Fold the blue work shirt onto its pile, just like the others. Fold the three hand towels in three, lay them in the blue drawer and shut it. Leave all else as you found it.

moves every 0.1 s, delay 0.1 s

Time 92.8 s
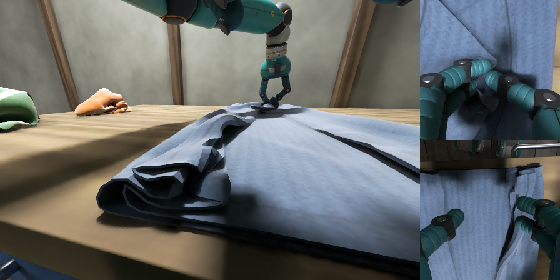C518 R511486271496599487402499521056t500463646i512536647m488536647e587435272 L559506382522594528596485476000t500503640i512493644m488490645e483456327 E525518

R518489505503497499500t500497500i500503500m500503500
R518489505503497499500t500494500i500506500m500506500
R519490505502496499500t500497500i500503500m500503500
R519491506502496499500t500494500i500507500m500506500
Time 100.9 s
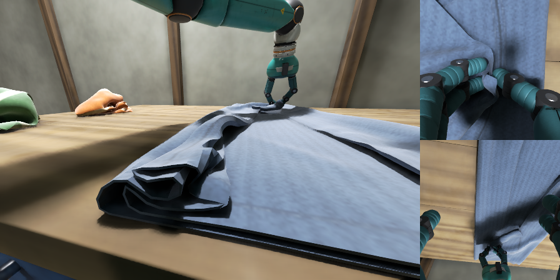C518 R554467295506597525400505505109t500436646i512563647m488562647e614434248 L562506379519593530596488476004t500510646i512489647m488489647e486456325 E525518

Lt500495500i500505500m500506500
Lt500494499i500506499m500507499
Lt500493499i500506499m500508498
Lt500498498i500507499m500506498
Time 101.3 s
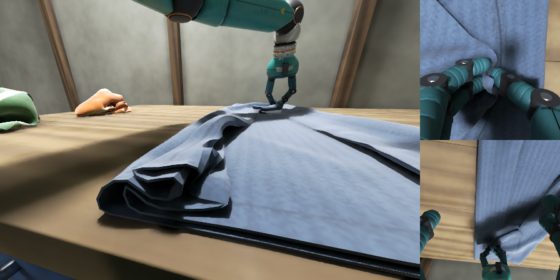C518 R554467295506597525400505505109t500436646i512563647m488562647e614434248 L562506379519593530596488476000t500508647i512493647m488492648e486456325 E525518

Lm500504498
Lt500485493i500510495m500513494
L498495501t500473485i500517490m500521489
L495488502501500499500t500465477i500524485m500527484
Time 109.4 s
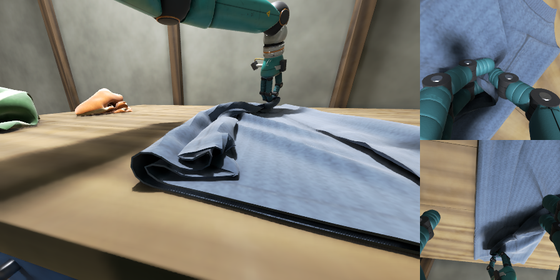C518 R554466295506597525400505505109t500436646i512563647m488562647e614434248 L559504387525590535579460546000t500506645i512496646m488494647e480456328 E525518

L500499500500500500500
hold
hold
hold
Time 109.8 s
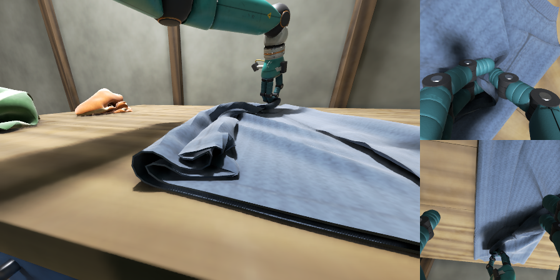C518 R554466295506597525400505505109t500436646i512563647m488562647e614434248 L559504387524590535579460546000t500506645i512496646m488494647e481457328 E525518

hold
R492503495497502501500t500503500i500498500m500498500 L499499499500503502500
R483507490494505502500t500505500 L499497499500506503500
R473511485490507503500t500517501i500489501m500489501e486495515 L498495498500509504500
R467514482488508504500t500506500i500494500m500495500e482495518 L496495497501511506500
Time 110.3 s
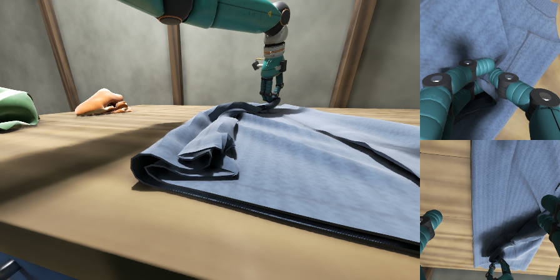C518 R549469292505598519401503510103t500440646i512561647m488561647e612433250 L559504386524591534583463541000t500506645i512496646m488494647e481456327 E525518

R464515482487509504500t500507499i500490499m500490499 L496495497502512506500
R463516483488509504500t500503499i500491499m500491499 L496497497501513506500
R462515485491505503500t500504499i500491499m500491499 L496497497501512505500
R462514486494501502500t500505500i500495500m500495500 L497497497500510504500
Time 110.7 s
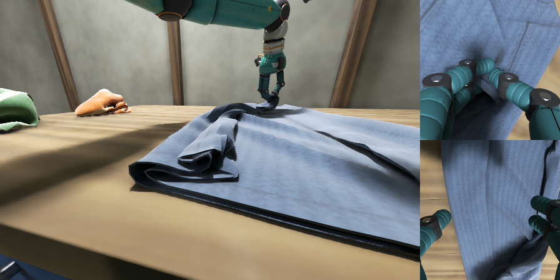C518 R533476284501600501402500522082t500450646i512549647m488549647e603433259 L557502385522592532592470524000t500506645i512497646m488494647e481455327 E525518

R461514487495500502500t500507500i500495500m500495500 L496497497500509504500
R461515487496500501500t500501500i500495500m500495500 L497498496500510505500
R462515488496500501500t500512499i500486499m500486499e470500517 L497499496501510505500
R462517489496500502500t500502500i500495500m500495500e470502516 L497500495501510504500
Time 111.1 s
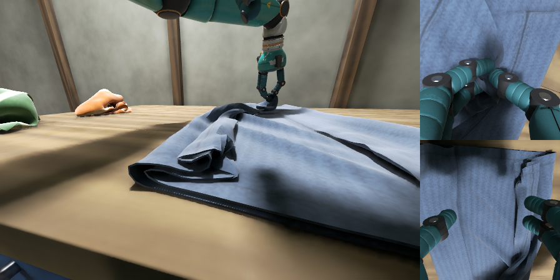C518 R518481278499600494402501522072t500455646i512544646m488544646e591434269 L556501384520594529596476511000t500505645i512497646m488494647e480454327 E525518

R464520489496500502500t500504500i500495500m500495500 L497501495500512505500
R467522489496500501500t500505500i500497500m500497500 L497502496500514506500
R475520491497500501500t500505500i500496500m500496500 L498504496500513505500
R484515494t500505500 L498503496500509504500
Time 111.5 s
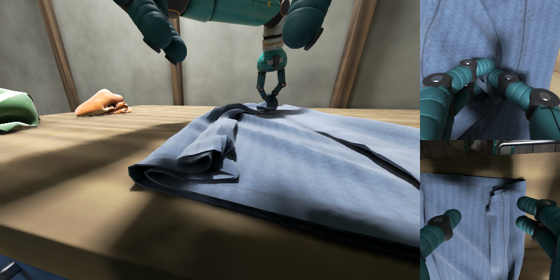C518 R500491273498599487402501522056t500462645i512535646m488535646e577436276 L554502381518595526598484491000t500505645i512497646m488494647e480454327 E525518

R492508498t500504500i500497500m500496500 L499502498500505502500
Rt500511498i500492499m500492499
R500500500t500503500i500498500m500498500
Rt500499500i500502500m500502500
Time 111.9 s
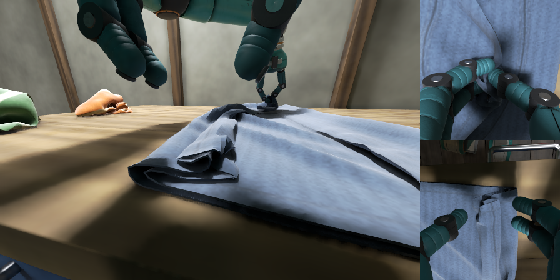C518 R497494272497599487402500522043t500470645i512530646m488529646e573438278 L554503380517595525598486484000t500505645i512497646m488494647e480454328 E525518

R501501501t500496501i500503501m500503501
R502508505502500500500
R503516509504500499500t500500501
R503520510505500499500t500504500i500497500m500497500
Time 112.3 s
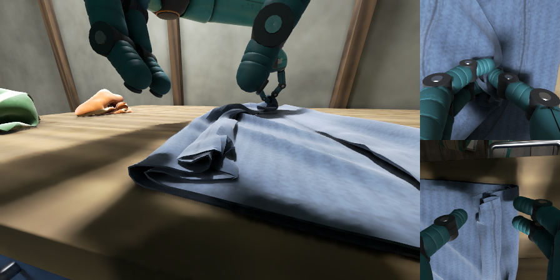C518 R498497273497599489402500522048t500467645i512532647m488532647e574439278 L554502380517595525598486485000t500505645i512497646m488494647e480454328 E525518

R502521508505500499500t500501500i500499500m500499500
R501522506e500507502
R500521504e500507502
R500513503501500500500e500506502
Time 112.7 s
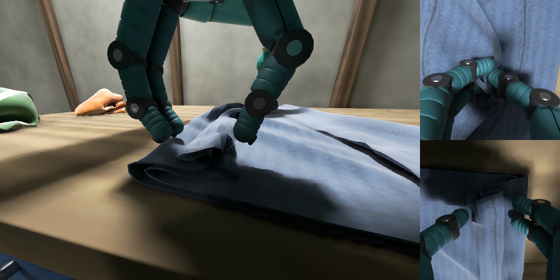C518 R498506277499600494402500522045t500468646i512531647m488531647e574441279 L554502380517595525598486485000t500505645i512497646m488494647e480454328 E525518

hold
hold
hold
R500500500
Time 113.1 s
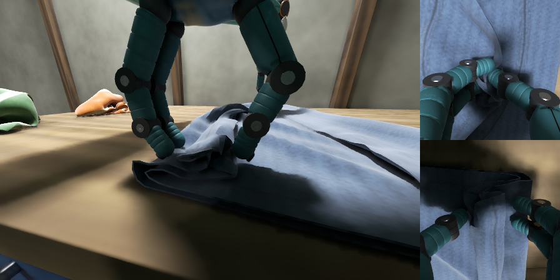C518 R498508277499600495402500522046t500468646i512531647m488531647e574444280 L554503380517595525598486485000t500505645i512497646m488494647e480454328 E525518

R500501500
R500502500
R500503499
R500503499
R500503500
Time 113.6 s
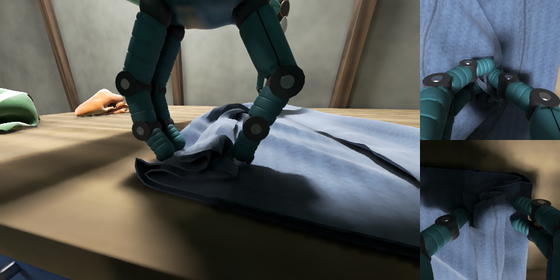C518 R498509277499600495402500522046t500468646i512531647m488531647e574444280 L554502380517595525598486485000t500505645i512497646m488494647e480454328 E525518

R500503500
R500503500
hold
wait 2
Rm500502501
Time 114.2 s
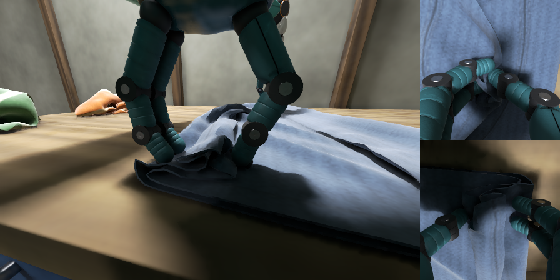C518 R498510277498600495402499522045t500468646i512531647m488530646e574445280 L554502380517595525598486485000t500505645i512497646m488494647e480454328 E525518

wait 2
R500503499
R500503497
R499503496
R499502495m500503501
R499502494
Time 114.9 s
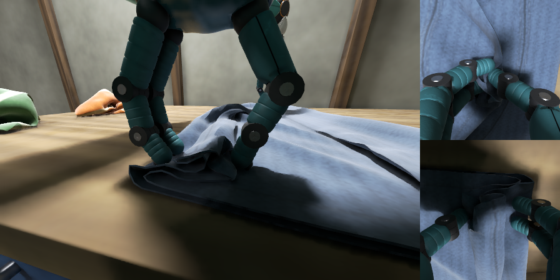C518 R498510276498600495403499522045t500468646i512531647m488530646e573445280 L554502380517595525598486485000t500505645i512497646m488494647e480454328 E525518

R499503495
R499503495
R499502495
R499502495
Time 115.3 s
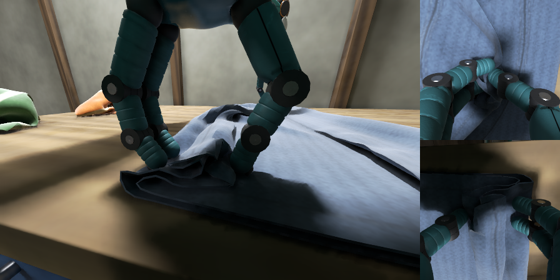C518 R497510274498600495403499522046t500468646i512531647m488531646e573444280 L554502380517595525598486485000t500505645i512497646m488494647e480454328 E525518

R499503495
R499502495m500502502
R499502494
R498503494
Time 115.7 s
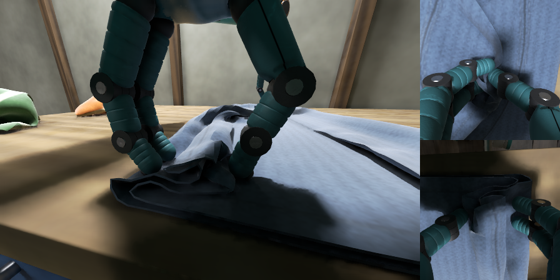C518 R497510273498600495403499522046t500468646i512531647m488531647e572444280 L554502380517595525598486485000t500505645i512497646m488494647e480454328 E525518

R498503495m500502501
R499503496
hold
hold
